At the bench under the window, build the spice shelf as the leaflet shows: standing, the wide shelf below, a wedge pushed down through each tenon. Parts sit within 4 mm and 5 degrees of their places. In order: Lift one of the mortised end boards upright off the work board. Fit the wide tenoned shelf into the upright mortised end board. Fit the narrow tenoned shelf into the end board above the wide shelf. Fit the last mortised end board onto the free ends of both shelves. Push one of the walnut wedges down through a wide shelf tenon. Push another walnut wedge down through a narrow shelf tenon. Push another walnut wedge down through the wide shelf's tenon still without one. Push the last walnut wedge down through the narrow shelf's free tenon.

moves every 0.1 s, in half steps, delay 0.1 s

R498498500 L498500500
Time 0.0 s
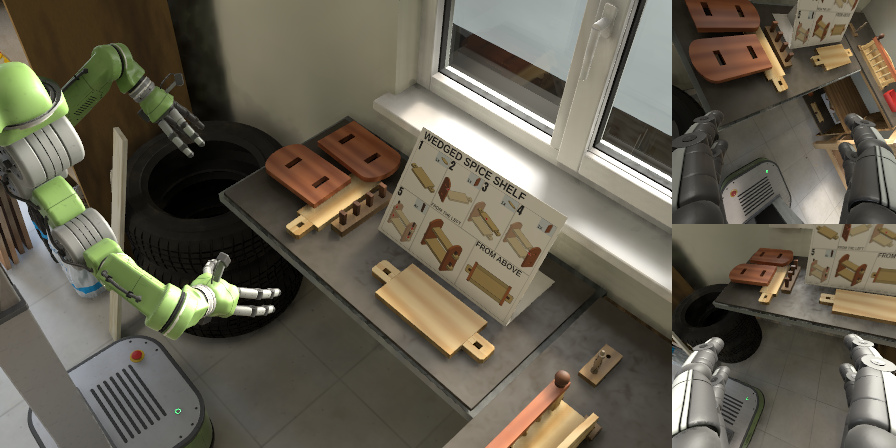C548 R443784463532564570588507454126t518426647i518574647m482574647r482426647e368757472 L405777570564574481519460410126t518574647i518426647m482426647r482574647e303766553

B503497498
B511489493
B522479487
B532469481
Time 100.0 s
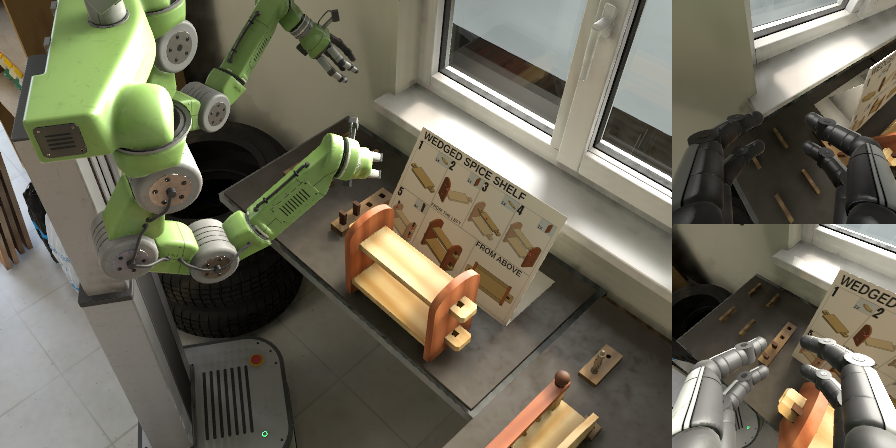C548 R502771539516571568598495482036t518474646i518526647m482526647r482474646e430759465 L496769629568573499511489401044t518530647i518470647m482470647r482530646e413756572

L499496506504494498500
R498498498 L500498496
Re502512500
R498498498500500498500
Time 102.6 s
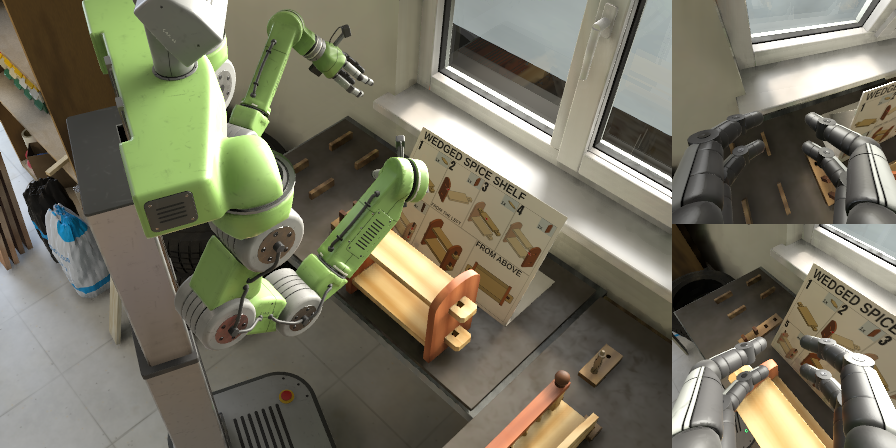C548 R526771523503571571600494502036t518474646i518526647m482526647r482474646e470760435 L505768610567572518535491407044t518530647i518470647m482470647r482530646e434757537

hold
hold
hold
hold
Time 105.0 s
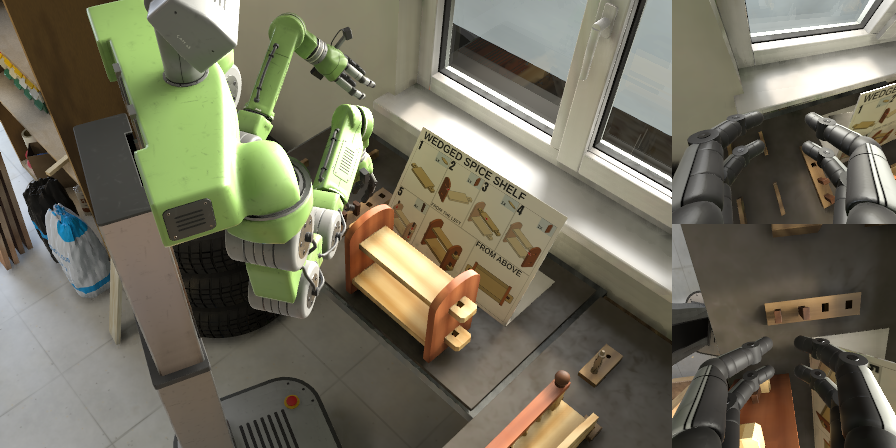C548 R499814552501600504578497563023t518481647i518519646m482519646r482480647e480753474 L505768609566572519537491407044t518530647i518470647m482470647r482530646e436757533

R494564501494494497500
R501552492
R503536494
R500522496
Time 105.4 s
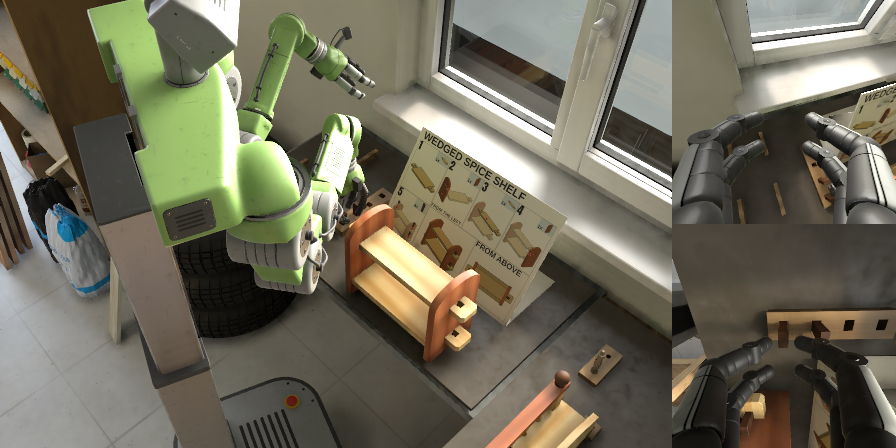C548 R496828554504600495573501568023t518481647i518519646m482519647r482480647e479753482 L505768609567572519537491407044t518530647i518470647m482470647r482530646e436757533

hold
hold
R500498498
hold
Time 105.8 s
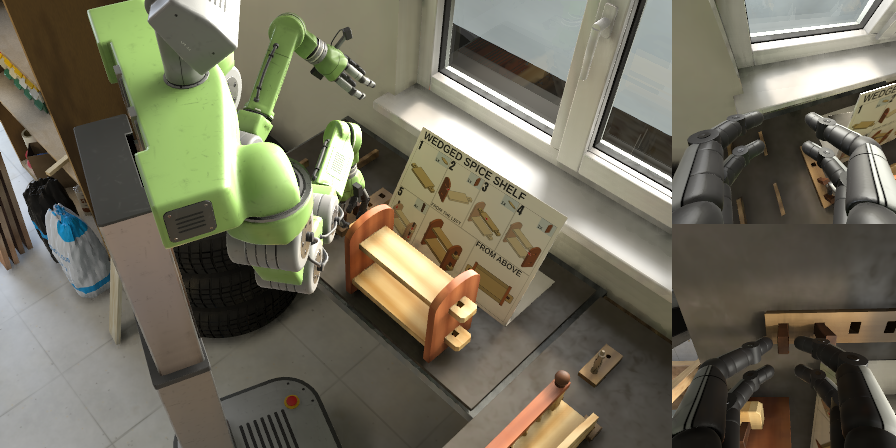C548 R496831554503600496573500568023t518481647i518519646m482519647r482480647e479754482 L505768609567572519537491407044t518530647i518470647m482470647r482530646e436757533

hold
hold
R500496496
hold
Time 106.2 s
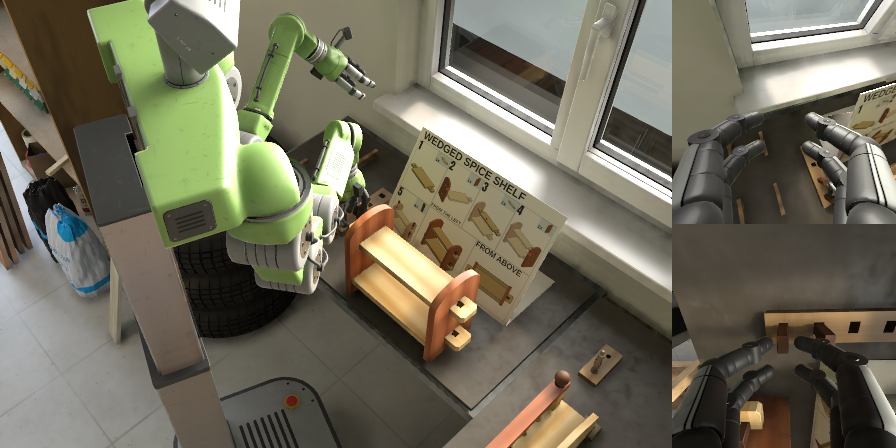C548 R496831554503600496573500568023t518481647i518519646m482519647r482480647e479754482 L505768609567572519537490407044t518530647i518470647m482470647r482530646e436757533

hold
hold
R498500496t500505500i500496501m500495500r500505500
R499502494502502498500
Rt500505500i500495500m500495500r500506500
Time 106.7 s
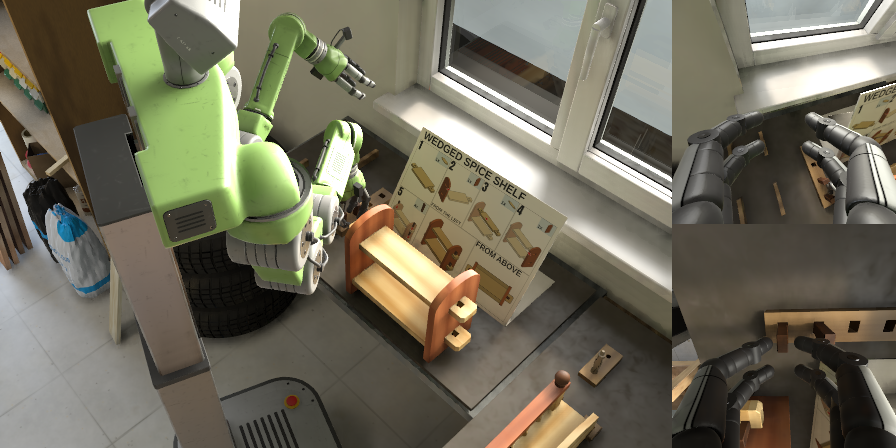C548 R496831554503600496573500568023t518481647i518519646m482519647r482480647e479754482 L505768609567572519537490407044t518530647i518470647m482470647r482530646e436757533

R498500496500500500500t500505500i500494500m500495500r500506500
Rt500505500i500494500m500495500r500506500
Rt500505500i500494500m500495500r500506500
Rt501500500i500499500m500495500r500506500
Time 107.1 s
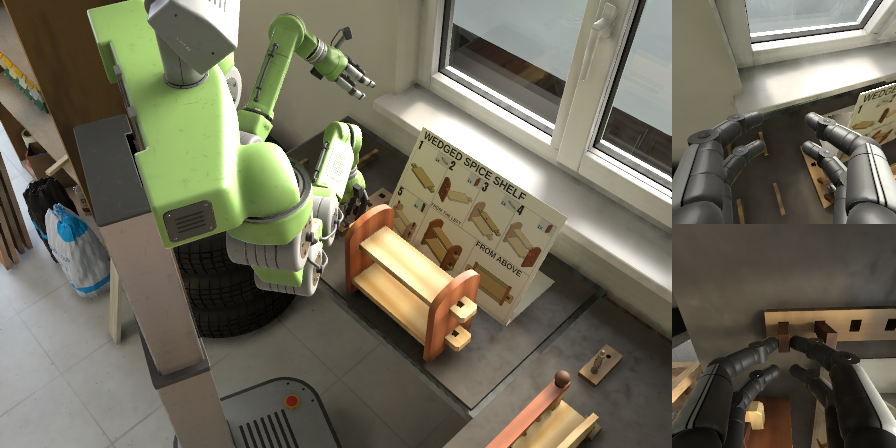C548 R496831553504600496574500567010t518488647i518513647m482513647r482488647e479755481 L505768609567572519537490407044t518530647i518470647m482470647r482530646e436757533

Ri500500499m500495500r500506500
Rm500495500
Rt500507497i500490496m500493497r500507496
R500492498t500517493i500475489m500480489r500521488
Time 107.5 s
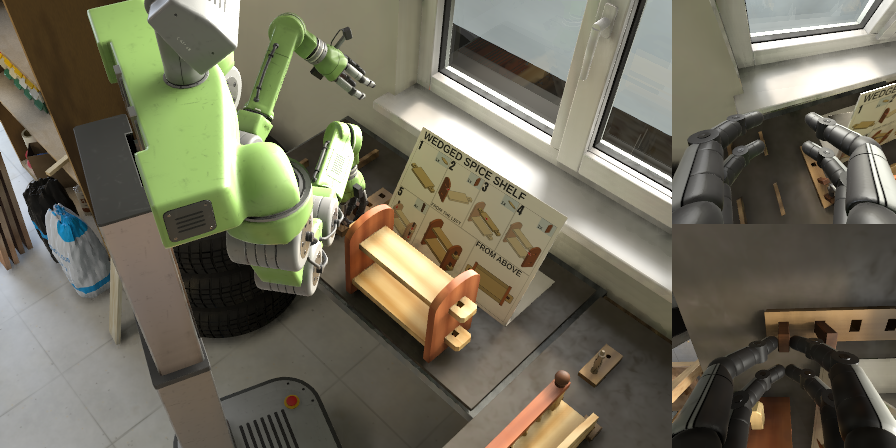C548 R496831553504600496574500567011t519487647i518514647m482508647r482494647e479755481 L505768609567572519537490407044t518530647i518470647m482470647r482530646e436757533

R500486498t500526486i500464479m500468478r500532477
R498482498t500528484i500462476m500466476r500534475
R498484498502500502500
R494490501514500514500r500533477
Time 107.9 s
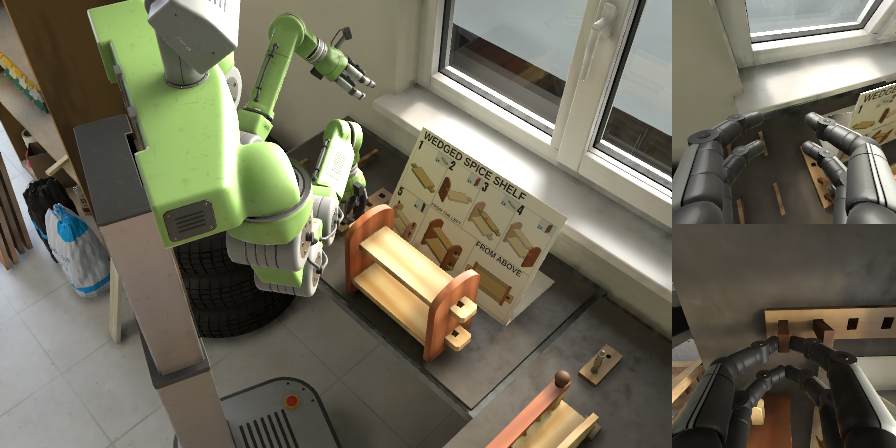C548 R497830553504600496574500568006t519489646i518511647m482505646r482496645e479755481 L505768609567572519537490407044t518530647i518470647m482470647r482530646e436757533

R491498505527500525500t499526485
R491504507535500530500
R491506509536500533500
R489510509536500533500
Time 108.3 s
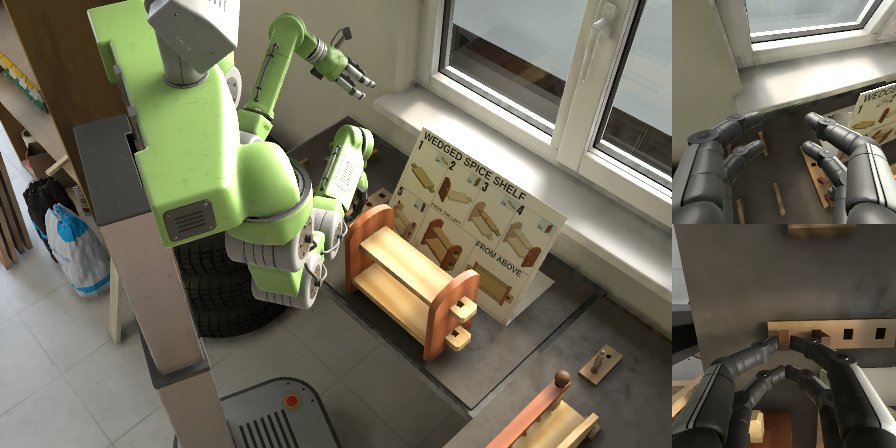C548 R495828555492599509574500568005t518490646i518511646m482505645r482496645e481759473 L505768609567572519537490407044t518530647i518470647m482470647r482530646e436757533

R489510509535500530500
R491506505522500519500
R494502503
R496494502
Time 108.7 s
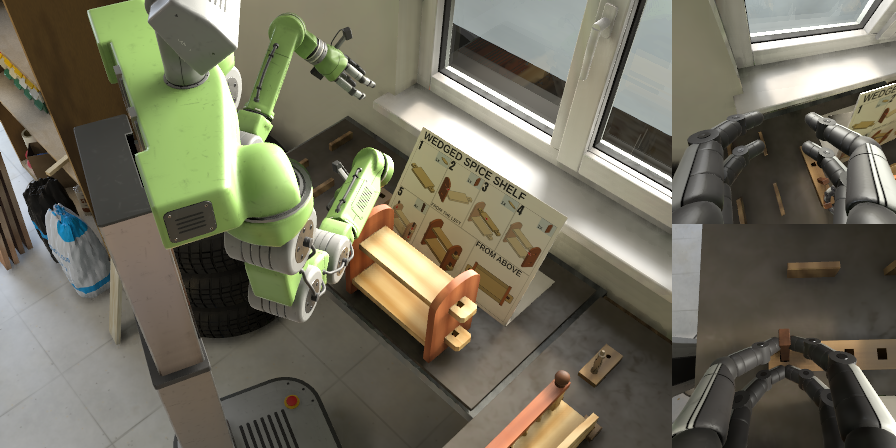C548 R492830558470590533574500568004t517491646i518510646m482505645r482496645e483764466 L505768609567572519537490407044t518530647i518470647m482470647r482530646e436757533

R498484500
R498470498
R498462498
R498470498
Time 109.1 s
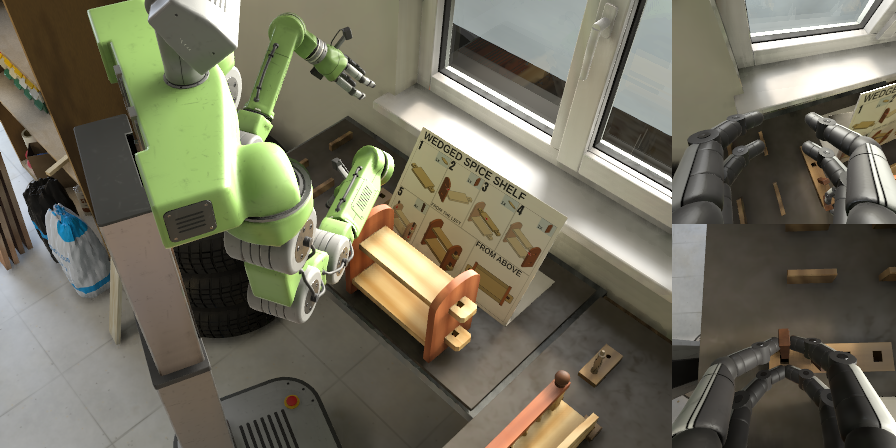C548 R492827558470589533574500567005t517490646i518511647m482505645r482496645e483764465 L505768609567572519537490407044t518530647i518470647m482470647r482530646e436757533

R500488496
hold
hold
hold
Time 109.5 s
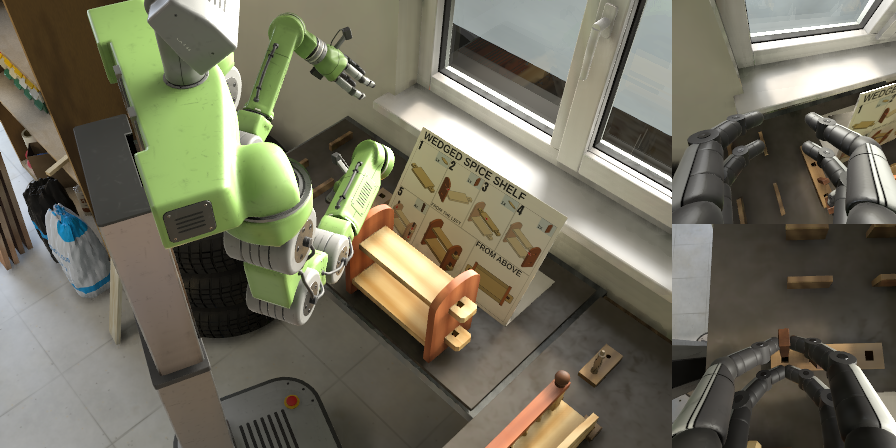C548 R492823558470589533574500568005t517490646i518511647m482505645r482496645e483763465 L505768609567572519537490407044t518530647i518470647m482470647r482530646e436757533

hold
R498498498
R496500500
hold
hold
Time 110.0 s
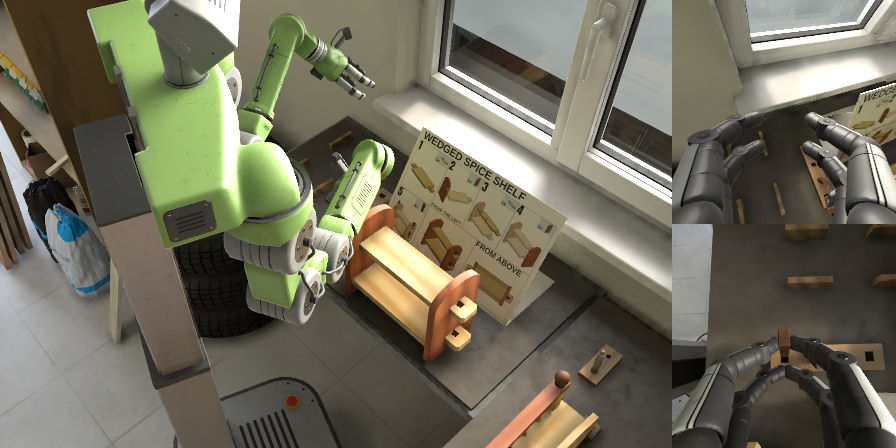C548 R492824558470589533574500568005t517490646i518511647m482505645r482496645e483763465 L505768609567572519537490407044t518530647i518470647m482470647r482530646e436757533

hold
R522474499502496504500
R549450498501490508500
R573428495503486512500
R588420488502488514500
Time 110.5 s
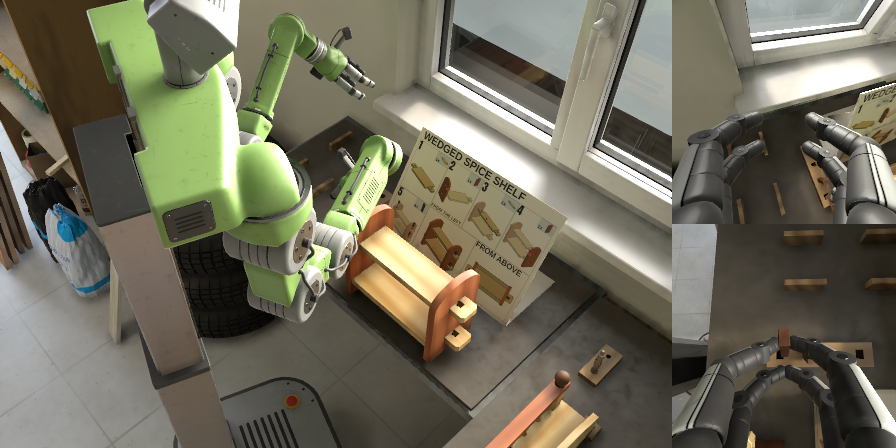C548 R496819558466588533571501570005t517490646i518511647m482505645r482496645e486760467 L505768609567572519537490407044t518530647i518470647m482470647r482530646e436757533

R602420476506492515500t501526485i499462476
R607432462507500513500i499462476
R607452446509508511500i499462475
R606466434509512509500i499462475
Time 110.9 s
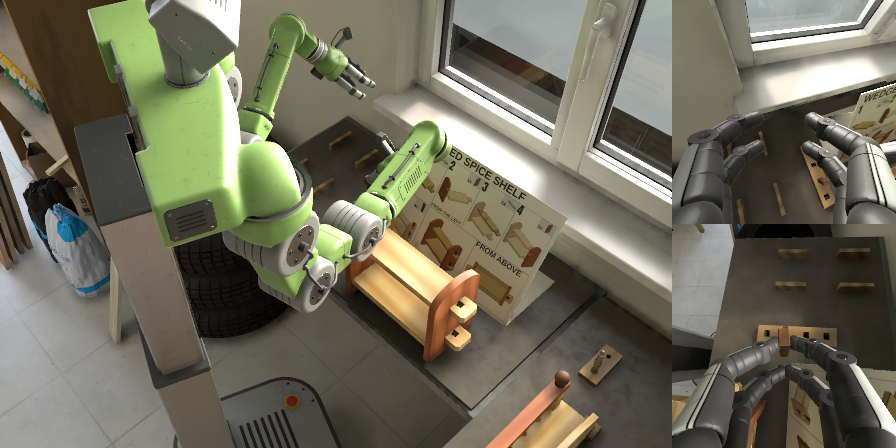C548 R514805555456584533567506574005t518490646i518511647m482505645r482496645e499751470 L505768609567572519537490407044t518530647i518470647m482470647r482530646e436757533

R606484424507516507500i499462475
R604494420505518505500i499462475
R599506415504516504500i498462475
R595510413504514502500i498462475
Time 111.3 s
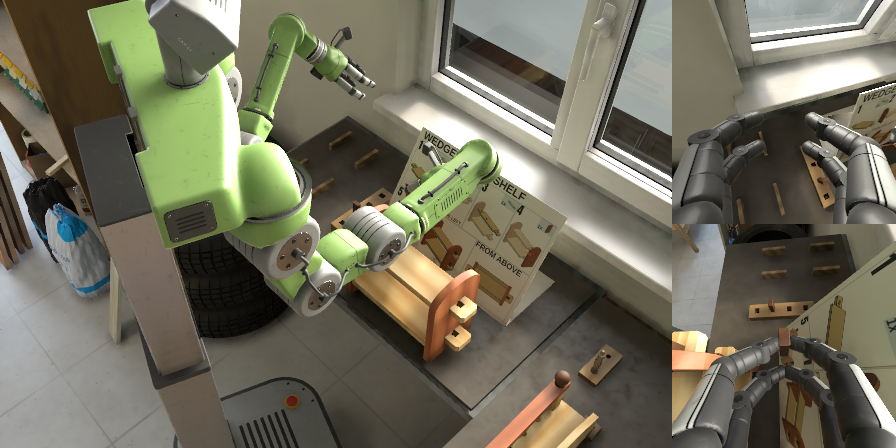C548 R537799542455579543574506567005t518490646i518511647m482505645r482496645e509749462 L505768609567572519537490407044t518530647i518470647m482470647r482530646e436757533

R589514408502514502500i498462475
R586516403500512500500i498462475
R582516399498508498500i498462475
R575516396498506498500i498462475
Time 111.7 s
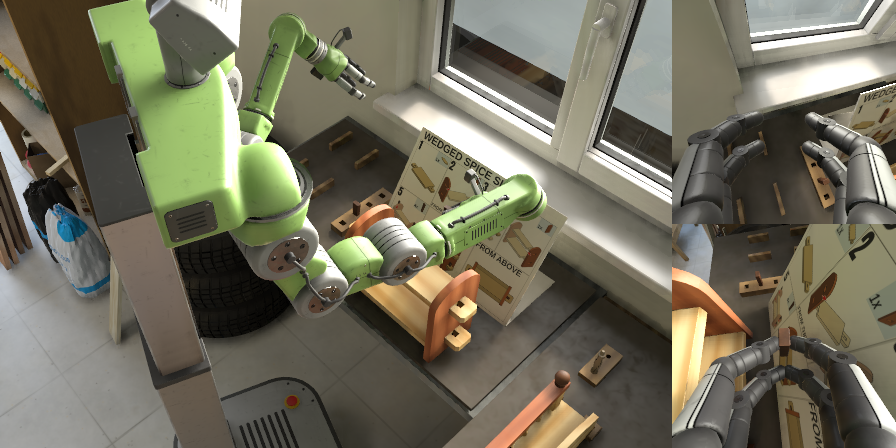C548 R558801524458576549580506559005t518490646i518511647m482505645r482496645e518748453 L505768609567572519537490407044t518530647i518470647m482470647r482530646e436757533

R569516391496504496500i498462475
R564516387497502494500i498462475
R552516383i498462475
R545516378499498494500t501525485i498462475
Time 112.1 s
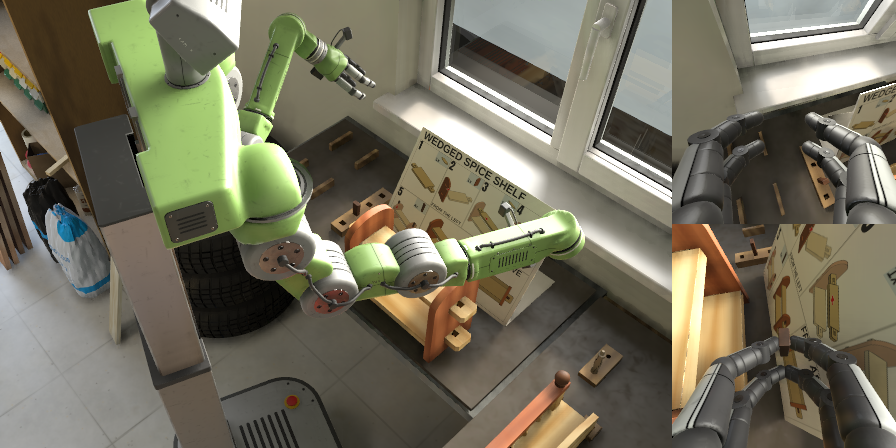C548 R576806499462578550583505556005t518490646i518511647m482505645r482496645e527746445 L505768609567572519537490407044t518530647i518470647m482470647r482530646e436757533

R529518375499496494500i498462475
R513520373502494496500i498462475
R484522379508490501500i498462475
R457526388515486506500i498462475
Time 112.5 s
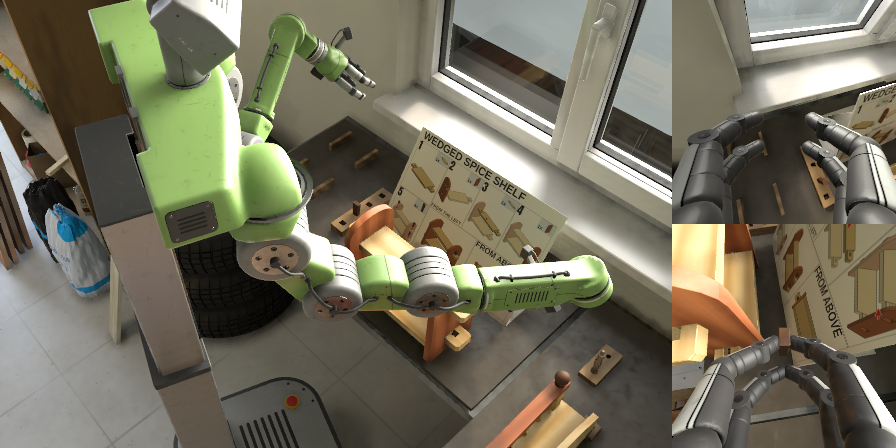C548 R583809476463579549582502557005t519490646i518511647m482505645r482496645e531745433 L506768609567572519537490407044t518530647i518470647m482470647r482530646e436757533

R423532420522486515500i499462475
R400532458526486521500i499462475
R411526500518490516500i499462475
R436518527507494509500i499462475
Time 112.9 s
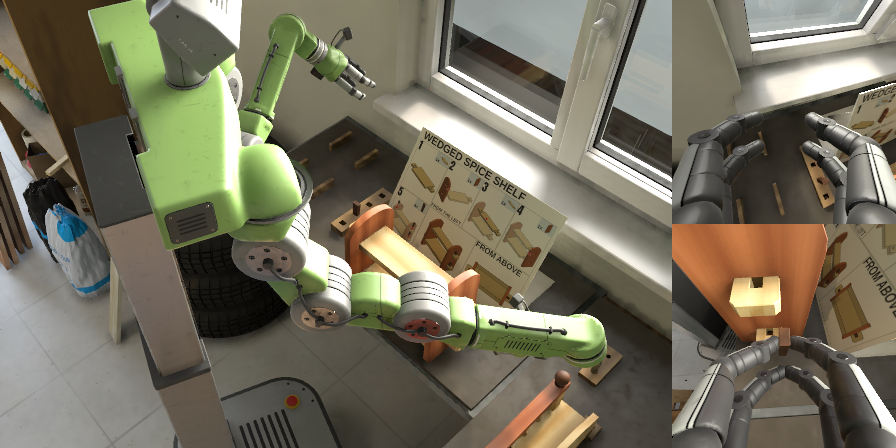C548 R572815456454569556577499564005t519490646i518511647m482505645r482496645e527748423 L505768608567572519537491407044t518530647i518470647m482470647r482530646e436757533

R467508526
R486502512
hold
hold
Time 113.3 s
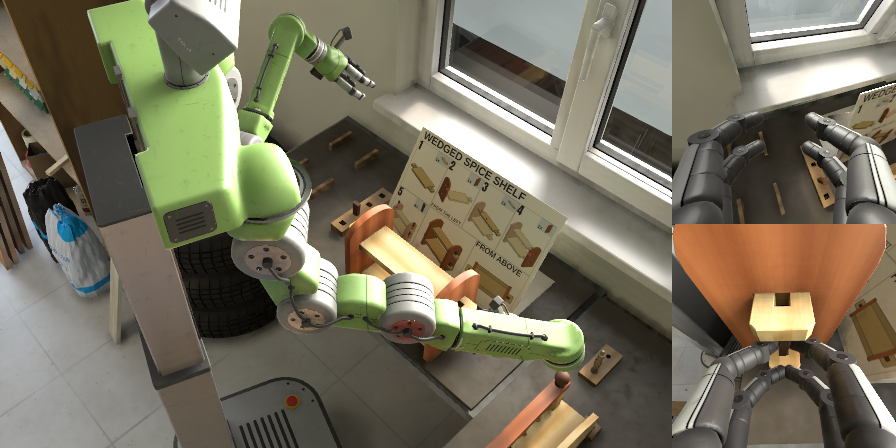C548 R561818459448563557574500567005t519490646i518511647m482505645r482496645e522751425 L505768609567572519537490407044t518530647i518470647m482470647r482530646e436757533

Rm500487492r500514492
Rm500507500r500494500
Rm500512503r500488503
Rm500514504r500487504
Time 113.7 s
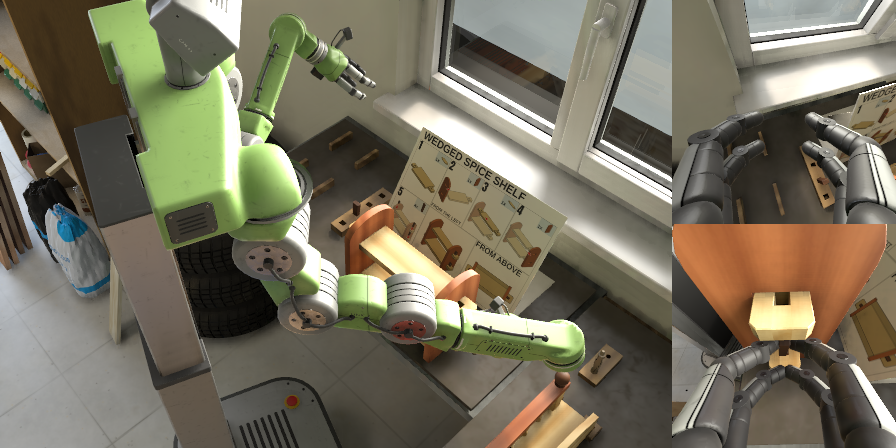C548 R561818459448563557574500567005t519490646i518511647m482507645r482495645e522750425 L506768608567572519537491407044t518530647i518470647m482470647r482530646e436757533

Rm500515504r500486504
Rm500513502r500488502
Rm500512501r500489501
Rm500511500r500489500
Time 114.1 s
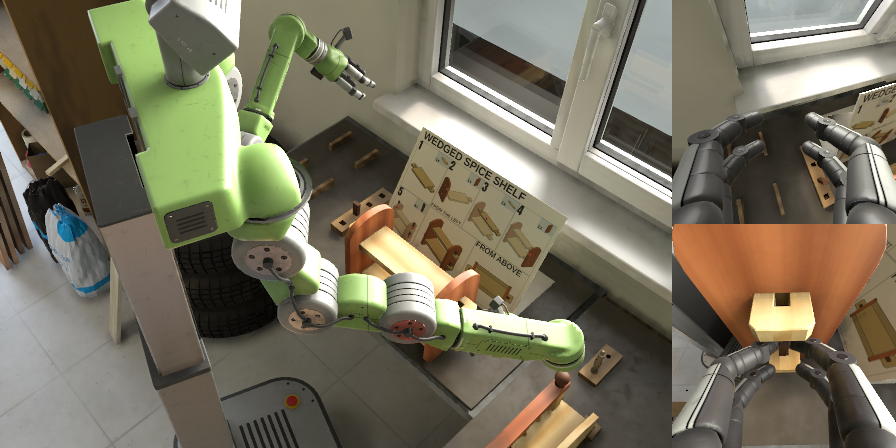C548 R561818459448563557574500567005t519490646i518511647m482521649r482482649e522750425 L505768609567572519537491407044t518530647i518470647m482470647r482530646e436757533

Rm500511500r500489500
hold
hold
hold
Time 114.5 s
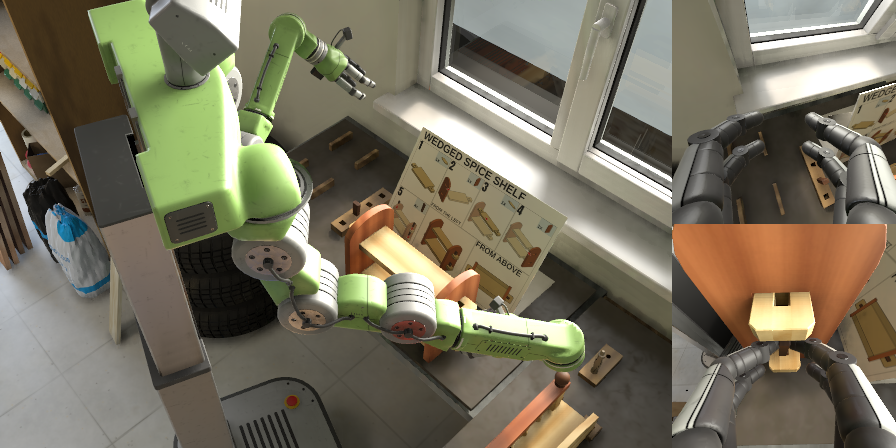C548 R561818459448563557574500567005t519490646i518511647m482535649r482468649e522750425 L505768608567572519537491407044t518530647i518470647m482470647r482530646e436757533

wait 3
R498500502
hold
R498498500
hold
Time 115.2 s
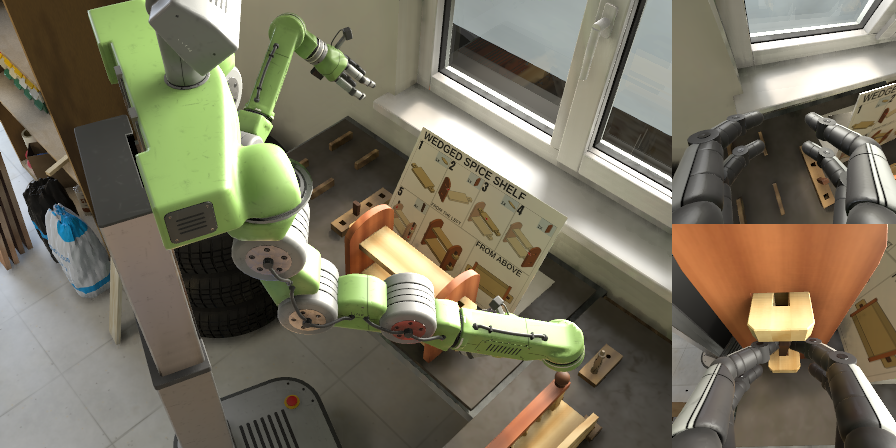C548 R561819459448563557574500567005t519490646i518511647m482537649r482466649e522751425 L505768608567572519537491407044t518530647i518470647m482470647r482530646e436757533

hold
R496500502500502498500
R492500503497504494500
R487502505495506489500e457522503
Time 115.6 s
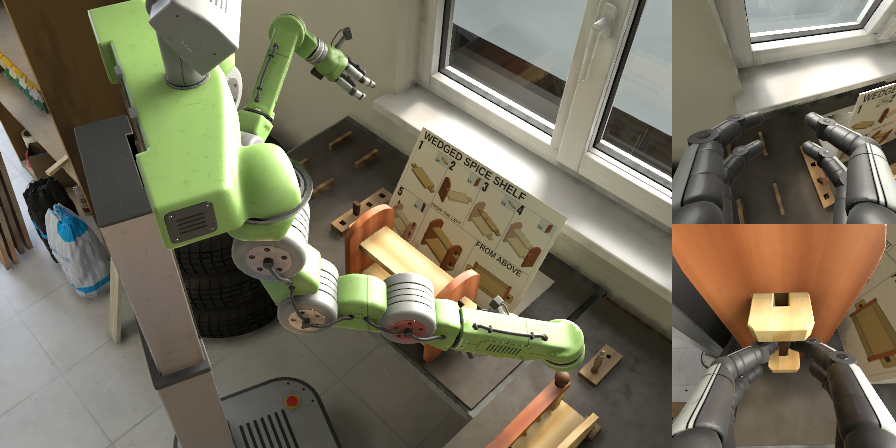C548 R561818459448563557574500567005t519490646i518511647m482537649r482466649e521751425 L505768608567572519537491407044t518530647i518470647m482470647r482530646e436757533

R487502507497508490500e457524503
R489502507499504494500
R494504503
R498508502
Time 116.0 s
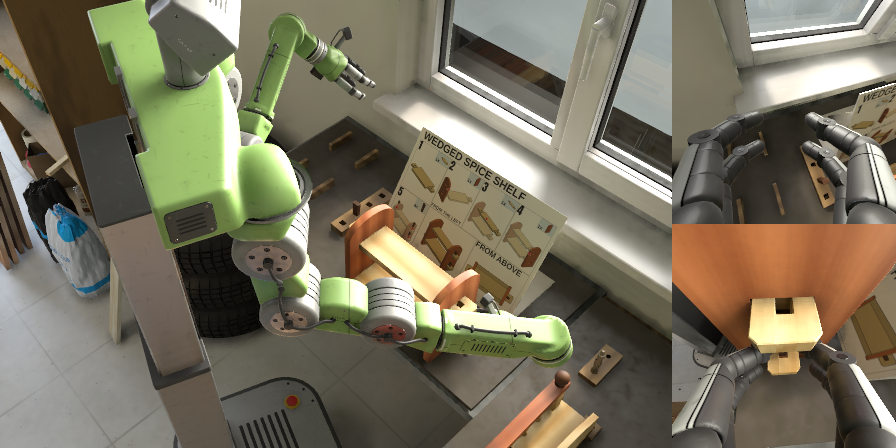C548 R559819461455568558577497564005t519490646i518511647m482537649r482466649e513755425 L505768608567572519537491407044t518530647i518470647m482470647r482530646e436757533

R500510500
R500508500
R498508500498500498500
R496508500495500495500
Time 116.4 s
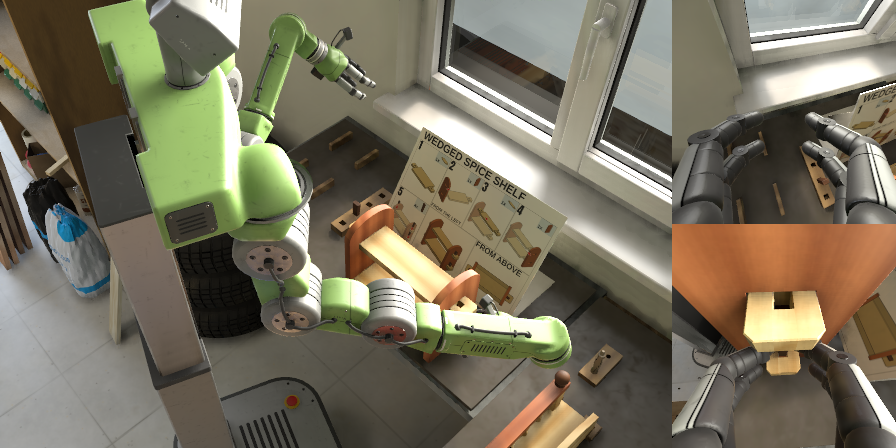C548 R559821461455568558577497564005t519490646i518511647m482537649r482466649e514756425 L506768608566572519537491407044t518530647i518470647m482470647r482530646e436757533

R494508499493500493500
R496508502495502493500
R496510502495502495500
R496510500
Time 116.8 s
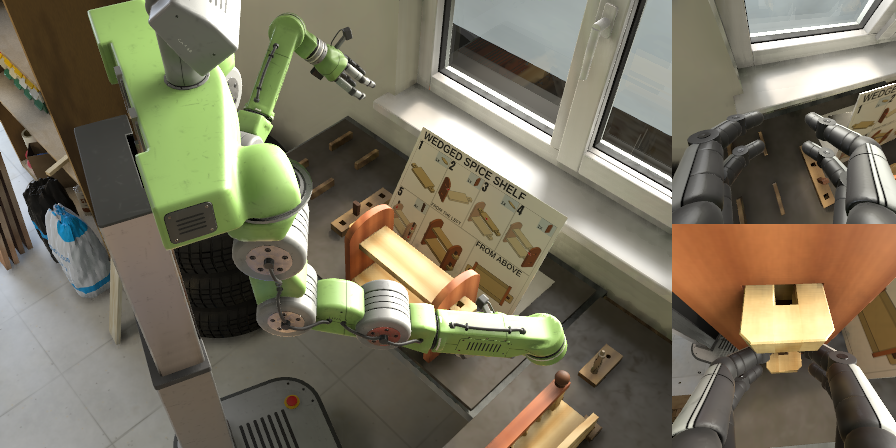C548 R559823461458572555577496564005t519490646i518511647m482537649r482466649e511757426 L505768608567572519537491407044t518530647i518470647m482470647r482530646e436757533

R498510500
R498512500502500500500
R498512500504500502500
R496510500504500502500
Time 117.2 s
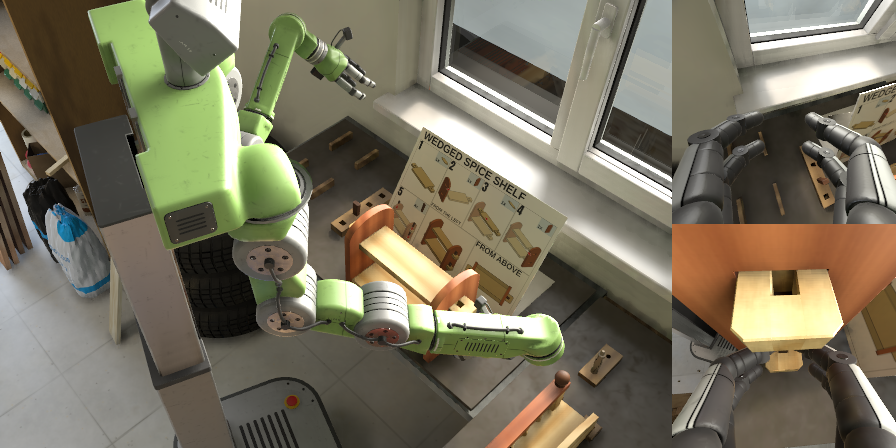C548 R559826461458573555577496564005t519490646i518511647m482537649r482466649e511759426 L506768608567572519537491407044t518530647i518470647m482470647r482530646e436757533

R498510500504500502500
R496512502504500502500
R498512502502500502500
R496510500
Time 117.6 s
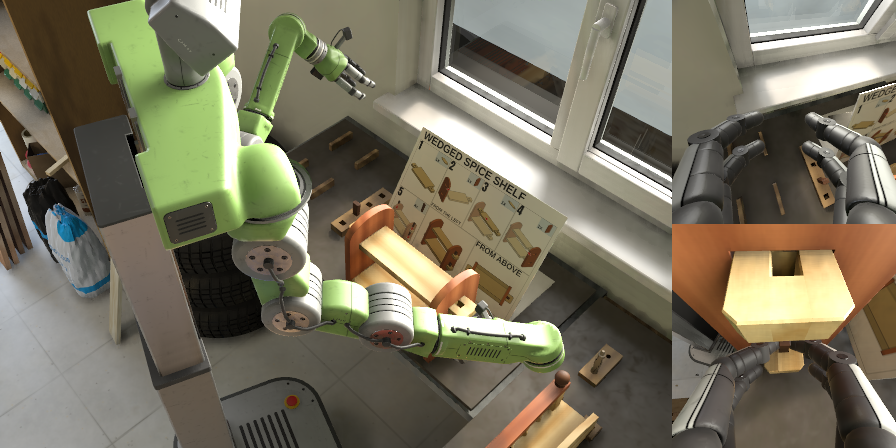C548 R559828461456570557577496564005t519490646i518511647m482537649r482466649e513759426 L505768608567572519537491407044t518530647i518470647m482470647r482530646e436757533

R496508500500500500500
R496506500
R498504502
hold
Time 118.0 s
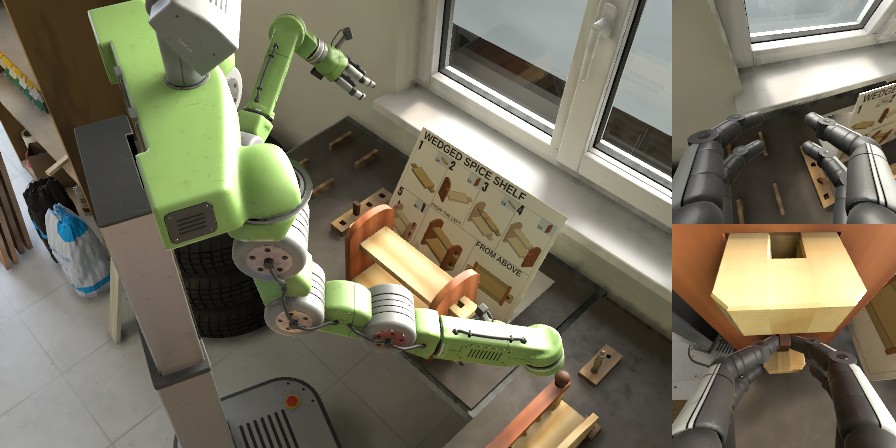C548 R559830461456569557577497564005t519490646i518511647m482537649r482466649e514760426 L505768608567572519537491407044t518530647i518470647m482470647r482530646e436757533

hold
Rt500524486i500463477m500510499r500489499
R496500500t500512494i500481491m500505499r500495499
R496498500t500499500i500499500m500499500r500501500
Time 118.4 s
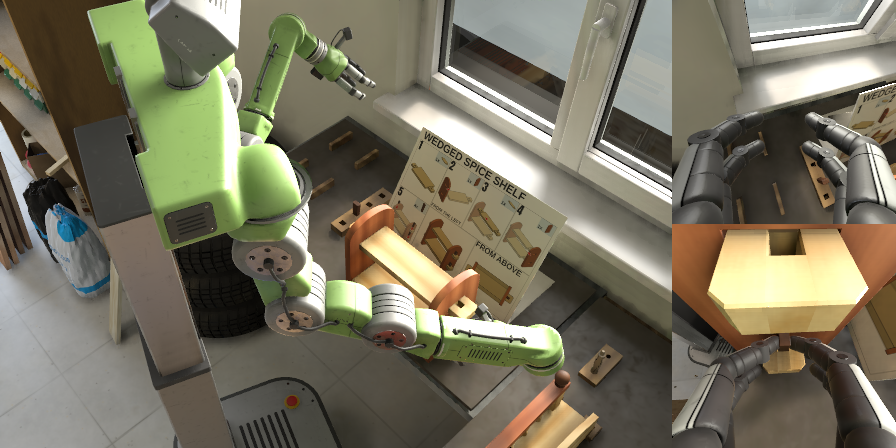C548 R559830461456569557577496564005t519490646i518511647m482541649r482462649e514760426 L505768608567572519537491407044t518530647i518470647m482470647r482530646e436757533

Ri500501500m500496500r500505500
R500496498t500498500i500501500m500497501r500503501
R510482487t500498500i500501499m500501500r500499500
R519468476500500500500t500497500i500502499m500503500r500497500
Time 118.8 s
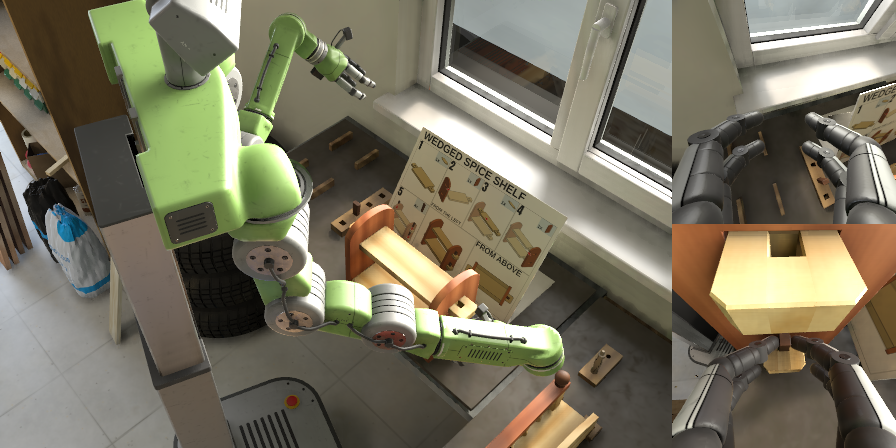C548 R559830461456569557577497564011t519488646i518514648m482539649r482464649e514760426 L505768608567572519537491407044t518530647i518470647m482470647r482530646e436757533

R523462473t500486500i500513499m500506498r500495498
R521466474t499481501i500520500m500509498r500492498
R512478483t499479500i500522500m500511498r500490498
Rm500507499r500494499
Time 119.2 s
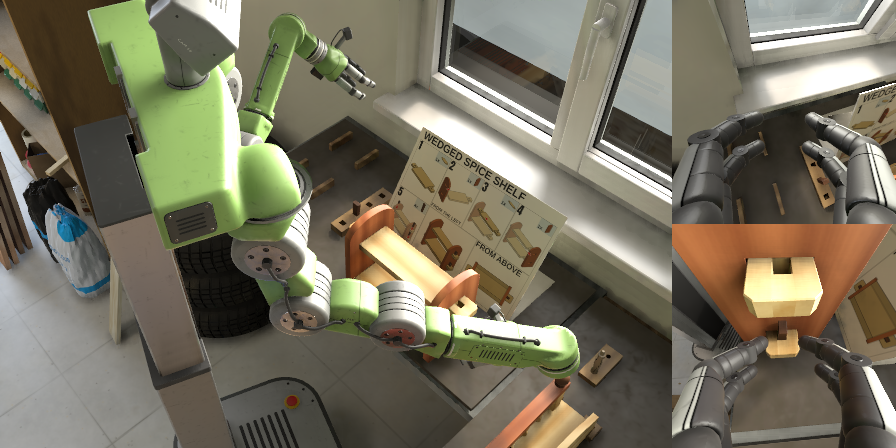C548 R564823456456569557577497564039t519472647i518527647m482546648r482458648e518755424 L505768608567572519537491407044t518530647i518470647m482470647r482530646e436757533

Rt500493500m500502499r500499499
Ri500503500m500497500r500503500
R502496500t500503500i500497500m500499500r500502500
R522480503496506500500t500509500i500490500m500494500r500506500
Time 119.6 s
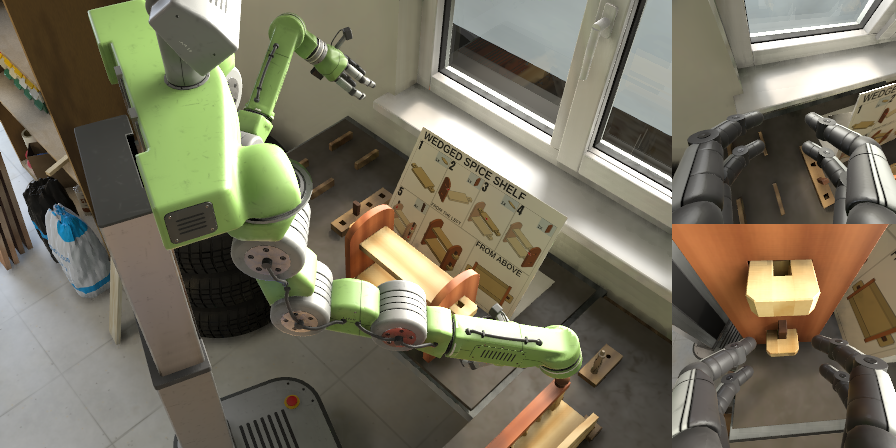C548 R564822456456569557577497564060t518462647i518538647m482549647r482456647e518754423 L505768608567572519537491407044t518530647i518470647m482470647r482530646e436757533

R547458508494514499500t500512500i500488500m500490500r500511500
R567432516490520497500t500512500i500488500m500489500r500512500
R571414527489522495500t500510500i500489500m500489500r500512500e527460513
R559402547487520494500t500505500i500494500m500488500r500512500e516460522
